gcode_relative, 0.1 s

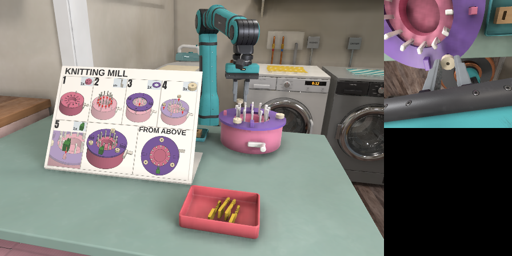R 474 169 134, 0 0 -100, 19 -98 0, 24. Camera 1497 212 399, -92 -20 -35, -21 98 1

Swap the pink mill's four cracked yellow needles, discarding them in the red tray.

G91 G1 X0.0 Y0.2 Z-1.8 A0.0 B0.0 C0.0 S0.0
